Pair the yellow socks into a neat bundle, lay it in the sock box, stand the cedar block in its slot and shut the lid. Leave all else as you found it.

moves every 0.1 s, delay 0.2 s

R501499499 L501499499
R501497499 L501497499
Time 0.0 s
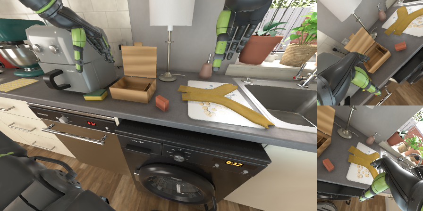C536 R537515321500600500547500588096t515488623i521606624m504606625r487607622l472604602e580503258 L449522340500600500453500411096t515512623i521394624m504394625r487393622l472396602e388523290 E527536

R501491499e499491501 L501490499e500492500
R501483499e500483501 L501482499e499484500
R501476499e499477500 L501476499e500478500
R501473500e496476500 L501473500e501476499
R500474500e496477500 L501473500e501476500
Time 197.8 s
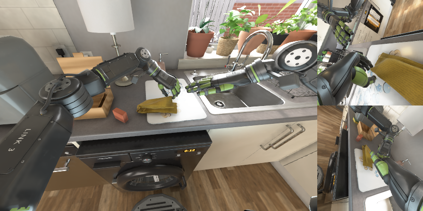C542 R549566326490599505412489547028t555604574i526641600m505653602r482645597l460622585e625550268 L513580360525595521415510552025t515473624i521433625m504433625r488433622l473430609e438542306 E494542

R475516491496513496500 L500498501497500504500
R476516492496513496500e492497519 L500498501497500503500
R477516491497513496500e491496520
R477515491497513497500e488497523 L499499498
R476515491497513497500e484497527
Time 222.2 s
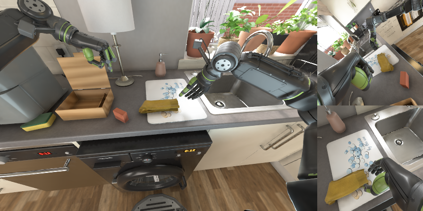C542 R528571351439579500552540575043t515518624i521576625m504576625r487576622l473578610e608545295 L451542351526597503404526490000t521456580i517452625m506456574r490460566l478461560e393529284 E494542

R493493499510486494500
R493493499510487494500
R493493498509487494500
R493494498509486493500
R493493498509486493500
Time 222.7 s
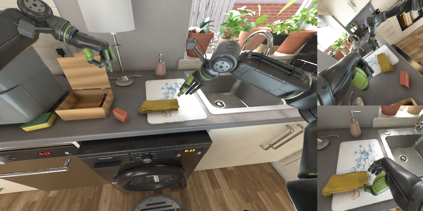C542 R525568351449586500535520591043t515518624i521576625m504576625r487576622l473578610e607544295 L451542351526596503404526490000t521456580i517452625m506456574r490460566l478461560e393529284 E494542

R493494499509487494500t500496500i500504500m500504500r500504500l500504500
R490496499507485495500
R486499498504483494500
R484499498503482494500e493496506
R484499498503482494500
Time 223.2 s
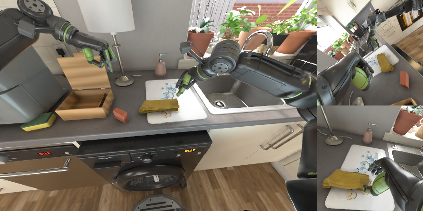C542 R521566351459591502510503599049t515515624i521579625m504579625r487579622l473582610e606544296 L451542351526596503404526490000t521456580i517452625m506456574r490460566l478461560e393529284 E494542

R484498499503482495500
R484498499502482495500
R484498499502482494500
R484498498503482494500
R484498498503483495500
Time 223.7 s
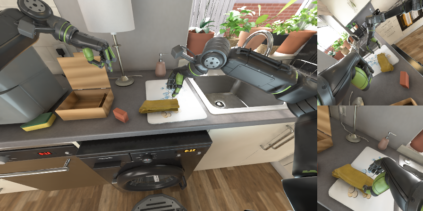C542 R513566350470595494477499597050t515514624i521579625m504580625r487580622l473582610e601542300 L451542351526597503404526490000t521456580i517452625m506456574r490460566l478461560e393529284 E494542

R484499498503483495500
R484499498503482494500
R484499498503482494500
R484499498503482494500
R484500497503482495500t500498500i500502500m500502500r500502500l500502500
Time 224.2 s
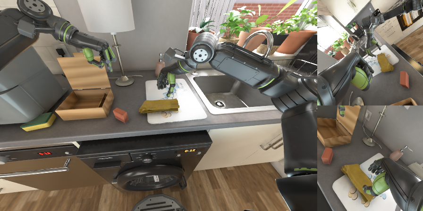C542 R504566350484598491445498584050t515514624i521579625m504580625r487580622l473582610e593542306 L451542350526597503404526490000t521456580i517452625m506456574r490460566l478461560e393529284 E494542

R484502498503482496500
R484506498503481497500i500502500e483500508
R484508498502481497500e482501508
R485507498502481497500
R484508498502481497500
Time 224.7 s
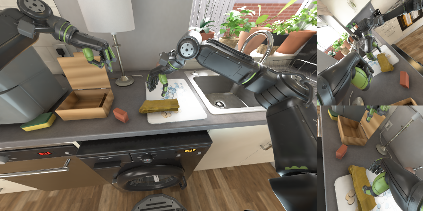C542 R496567349496600493420501560054t515512624i521581625m504581625r487582622l473584610e585542310 L451542350526596503404526490000t521456580i517452625m506456574r490460566l478461560e393529284 E494542

R484508499502481497500
R484508499502481497500
R484508499502481497500
R484509498502481497500
R485509498502482497500
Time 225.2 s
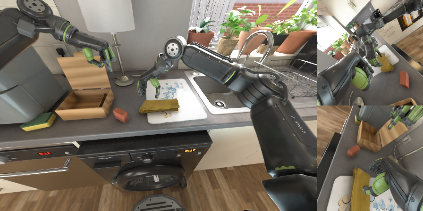C542 R487572349504600496404505528054t515512624i521582625m504581625r487582622l473584610e574544314 L451542350526596503404526490000t521456580i517452625m506456574r490460566l478461560e393529284 E494542

R490510498501487497500
R496512498500492497500
R499513499500494498500
R499511499500495498500
R500506499
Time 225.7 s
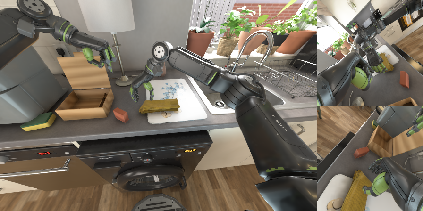C542 R481578349510599500401510501054t515512624i521582625m504581625r487582622l473584610e564547317 L451542350526596503404526490000t521456580i517452625m506456574r490460566l478461560e393529284 E494542

hold
hold
R501499499
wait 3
R502499499
hold
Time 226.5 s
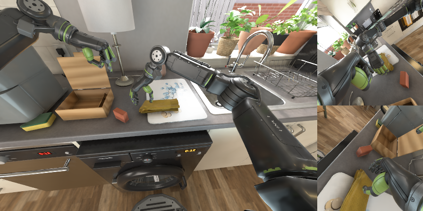C542 R481581349512599500401512497054t515512624i521582625m504581625r487582622l473584610e562549317 L451542350526596503404526490000t521456580i517452625m506456574r490460566l478461560e393529284 E494542

hold
hold
R502509500500499500500t500495500i500504500m500504500r500505500l500502500
R503517500
R504516500l500503500
R503509500l500503500e504504499
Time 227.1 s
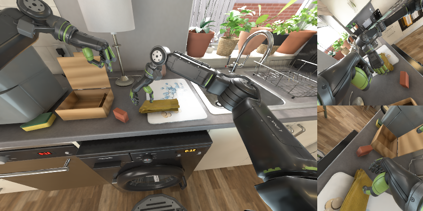C542 R481583349512599500401512496056t515511624i521583625m504583625r487583622l472585610e562550317 L451542350526596503404526490000t521456580i517452625m506456574r490460566l478461560e393529284 E494542

R502507499m500501500e503502500
R501506499e502502500
R501504499 L501499499
Rt500500501l500501500
hold
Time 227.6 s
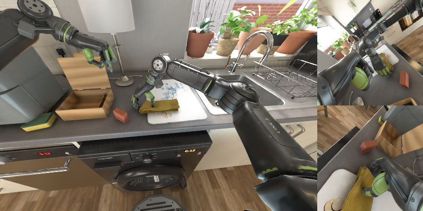C542 R482590349512599500401512496063t515508624i521586625m504586625r487587622l472589609e564553317 L451542350526596503404526490000t521456580i517452625m506456574r490460566l478461560e393529284 E494542

Rt500512500i500488500m500488500r500488500l500490500
hold
Ri500495500m500495500r500494500l500491499
Rt500503500i500497500m500497500r500497500l500498499
Rt500510500i500488500m500488500r500488500l500489500
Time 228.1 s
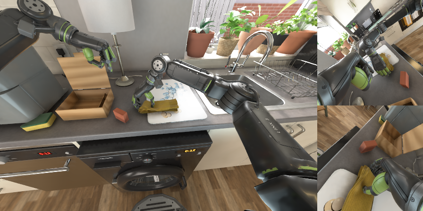C542 R482590349513599500401513496047t515514624i521576625m504577625r487577622l473580610e564553317 L451542351526596503404526490000t521456580i517452625m506456574r490460566l478461560e393529284 E494542

Rt500511500i500488500l500489500
R501499499t500505500i500494500m500495500r500494500l500495500
Rt500505500i500494500m500495500r500494500l500495500
R500499499t500506500m500495500r500494500l500495500
Ri500494500m500494500r500494500l500495500
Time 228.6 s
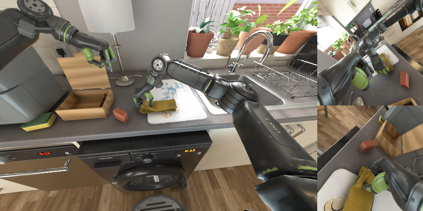C542 R482589350513599500401513496029t515521625i521565625m504565625r487565622l472568609e564553317 L451542351526596503404526490000t521456580i517452625m506456574r490460566l478461560e393529284 E494542

R501499498t500508500i500494500m500494500r500494500l500495500
Rt500509500i500494500m500494500r500494500l500495500
Rt501509499i500493499m500494499r500494500l500495500
Rt501508499i500492499m500494499r500494499l500494500
Rt501505499i500493499m500494500r500494499l500495500
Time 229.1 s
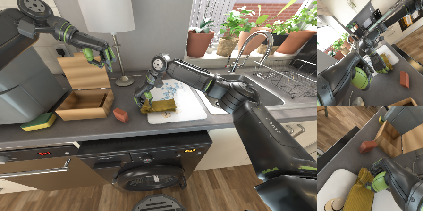C542 R482589349513599500401513496016t514526626i521557626m504557626r487556622l472560609e564552317 L451542351526596503404526490000t521456580i517452625m506456574r490460566l478461560e393529284 E494542

Ri500493499m500495500r500494500l501494500
Ri499493498m500494500l501494500
Rt501514497m501498498
Rt503526492i498489495m501495496
Rt505537486i498483492m501492495
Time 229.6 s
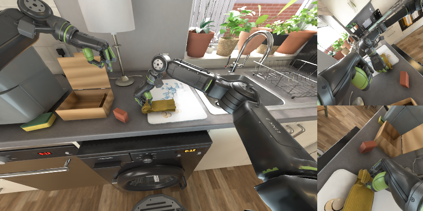C542 R482589349512599500401512496008t514527626i522551626m504550626r487547622l472551610e564552317 L451542351526596503404526490000t521456580i517452625m506456574r490460566l478461560e393529284 E494542

Rt505538484i498481491
hold
Rm501490495r501499499
R501499499
R501496499501500501500
R502494499501500502500
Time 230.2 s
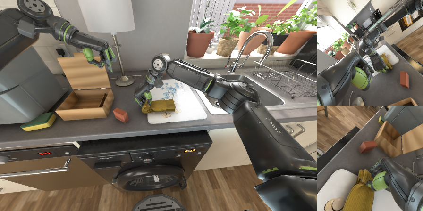C542 R482589349512599500401512496005t513531625i521551626m504551626r487548622l473549609e564552317 L451542351526596503404526490000t521456580i517452625m506456574r490460566l478461560e393529284 E494542

R502493499500500502500
R504491500500500503500
R507486500500499505500
R509483500500499506500
R510481500499499507500m500489494
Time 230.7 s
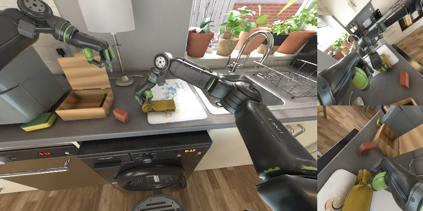C542 R483586349508600501400509496005t514531625i521551626m505551626r487549622l473549609e566552317 L451542350526596503404526490000t521456580i517452625m506456574r490460566l478461560e393529284 E494542

R512482500499499507500
R516484500500500508500
R519485501500500509500
R520486501499500509500
R520489500499500509500i497480491
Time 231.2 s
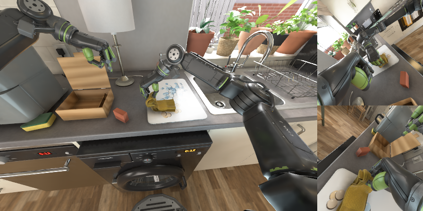C542 R489577350495600501400495495004t513532625i521552626m502551626r487548622l473549609e573553315 L451542350526596503404526490000t521456580i517452625m506456574r490460566l478461560e393529284 E494542

R520493500499499510500
R520496500499499510500t505535485e521510491
R519497500499499509500t505536485m503488495
R518498500499499508500i496479490
R517501500499499509500
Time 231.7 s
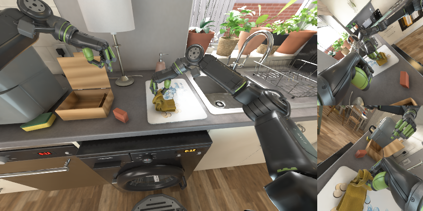C542 R498572351477597499403477494004t514533625i523552626m502551626r487548622l473549609e585557311 L451542350526596503404526490000t521456580i517452625m506456574r490460566l478461560e393529284 E494542

R516505501499499509500i496478490m501487493
R516507501499500508500t505536484
R513505500500500506500
R507502499500500503500
hold
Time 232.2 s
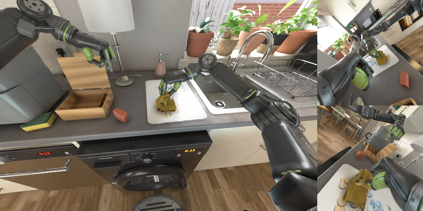C542 R507574351462593497408462493004t515533625i522552626m509552627r487548622l473549609e593564306 L451542351526596503404526490000t521456580i517452625m506456574r490460566l478461560e393529284 E494542

hold
hold
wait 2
R500499498
hold
hold
